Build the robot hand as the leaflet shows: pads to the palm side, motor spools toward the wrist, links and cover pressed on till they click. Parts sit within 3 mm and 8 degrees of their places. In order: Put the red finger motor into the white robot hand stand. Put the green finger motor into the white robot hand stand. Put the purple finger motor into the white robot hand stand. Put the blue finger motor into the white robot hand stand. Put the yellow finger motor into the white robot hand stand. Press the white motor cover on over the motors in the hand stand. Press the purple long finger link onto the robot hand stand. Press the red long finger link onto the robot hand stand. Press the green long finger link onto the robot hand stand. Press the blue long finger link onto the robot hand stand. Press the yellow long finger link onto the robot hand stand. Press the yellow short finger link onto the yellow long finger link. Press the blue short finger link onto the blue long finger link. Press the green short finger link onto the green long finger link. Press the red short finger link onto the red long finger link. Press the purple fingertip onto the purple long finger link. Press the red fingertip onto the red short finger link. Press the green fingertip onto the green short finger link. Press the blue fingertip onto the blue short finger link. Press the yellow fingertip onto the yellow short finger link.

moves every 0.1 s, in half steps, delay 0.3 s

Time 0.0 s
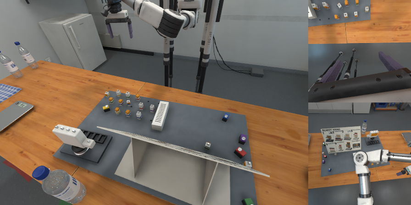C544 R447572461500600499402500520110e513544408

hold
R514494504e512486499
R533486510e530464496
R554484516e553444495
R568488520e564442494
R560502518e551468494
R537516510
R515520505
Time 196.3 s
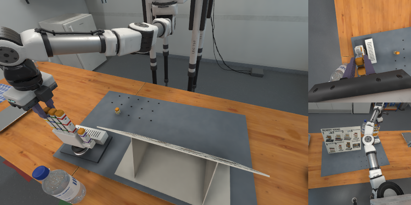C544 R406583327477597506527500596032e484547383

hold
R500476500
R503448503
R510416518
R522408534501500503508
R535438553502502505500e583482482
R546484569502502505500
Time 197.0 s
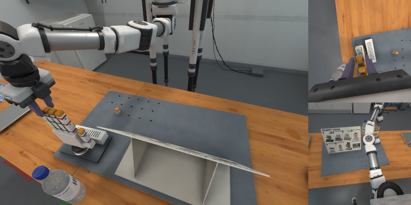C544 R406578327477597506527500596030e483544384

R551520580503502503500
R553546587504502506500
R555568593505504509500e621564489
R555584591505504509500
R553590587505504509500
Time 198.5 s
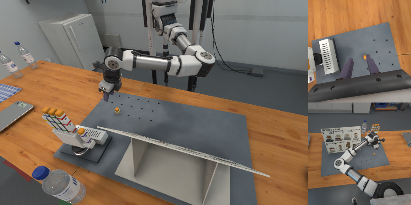C544 R437615378460591513531500595038e546582388

R500520500
hold
hold
hold
hold
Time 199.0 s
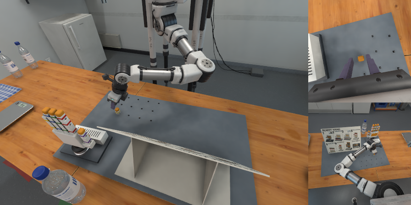C544 R439631381459590514532500595038e549592393

hold
R502498501
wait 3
R499512502
R498526504
R498542504
R499550502
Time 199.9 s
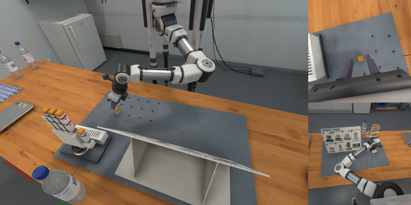C544 R439630381459590514532500595038e550591393

R500546500e502518510
R500536500e501510507
R500520500
hold
hold
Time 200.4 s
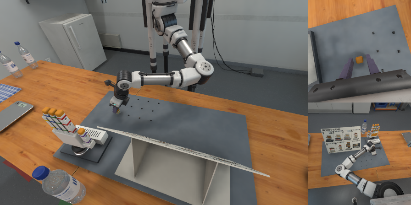C544 R438640382459590514533500595038e550596395

R500498500500500500462
hold
hold
hold
hold
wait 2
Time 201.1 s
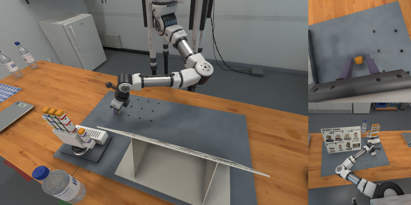C544 R438642382459590514533500595038e550597395

hold
R498474499
R492444499
R474412495
R452396489e453444454
R430390479500498500500e430434446
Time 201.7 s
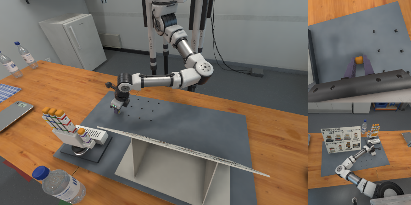C544 R438641382459590514532500595021e550596395

R420392468e417432449
R416396458e408432456
R416400447500498500500e406432464
R419404437500496500500e411432473
R426408427e410434481
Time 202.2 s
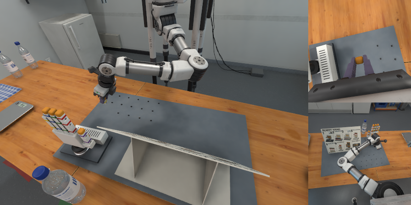C544 R425616377460591513531500595021e536582384

R436410414499496502500e413436489
R444414405e417434495
R458420393499496502500
R470428387
R483442387
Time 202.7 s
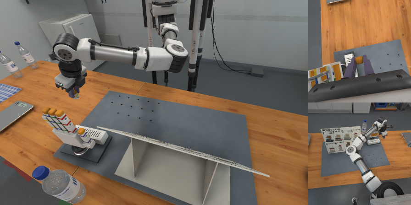C544 R406592361460591513530499596021e512565378

R493462398
R503490427496498500500
R505512456
R505522480
R503520493
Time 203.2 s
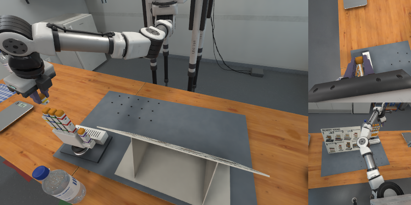C544 R399575335459590513528499596021e490550381

R501514498
hold
hold
hold
R500508500502498501500
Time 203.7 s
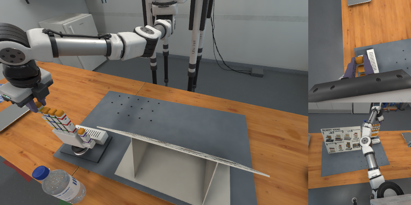C544 R400578329459590511528501596021e487551382

R498514499
R499520497e503502497
R501520498502500501500
R501520498
R500520500
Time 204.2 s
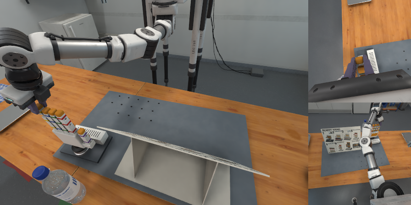C544 R399580329458590512527500596021e487552381

hold
hold
hold
R500504500
R500496500
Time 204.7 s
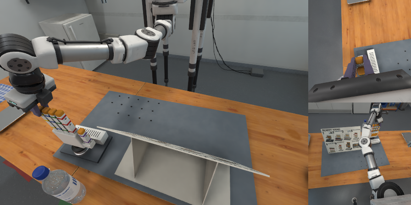C544 R399583329458590512527500596021e488553381

hold
R500494500
hold
hold
R500494500502500501515
R500494500502500501509
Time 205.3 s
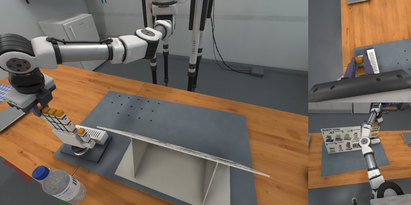C544 R399583329459590512527500596021e488552381

hold
hold
hold
hold
hold
R500502500
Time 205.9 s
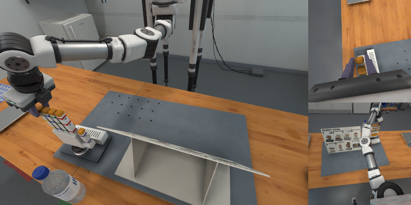C544 R399582329459590512527500596030e487552381

hold
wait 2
R500476500
R503448503
R512416517
R523404532500500500530
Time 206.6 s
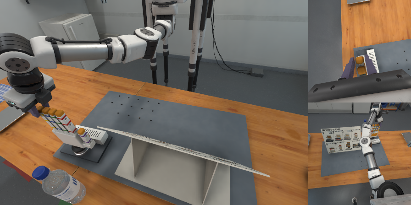C544 R399582329459590512527499596030e487552381

R538418548e561472490
R545448556e583488487
R537488545e571506488
R521512527e541518492
R506518511e517516497
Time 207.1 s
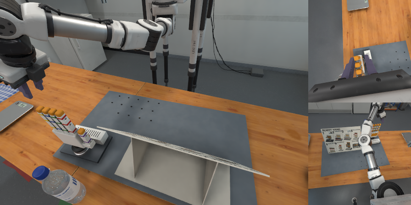C544 R402565333458590512527499596030e492544381

R501510503e503510499
hold
hold
hold
hold
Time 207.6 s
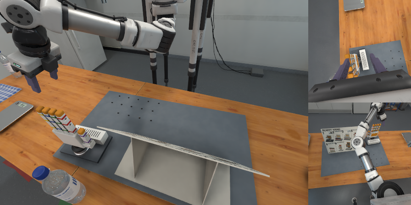C544 R408563341458590512527499596060e502546379

hold
hold
hold
hold
hold
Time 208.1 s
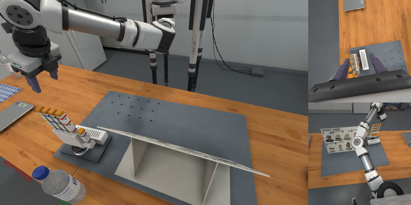C544 R408563341458590512527499596060e502547379

hold
hold
hold
hold
hold
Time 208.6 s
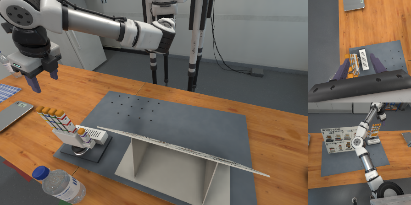C544 R408563341458590512527499596060e502547379

done
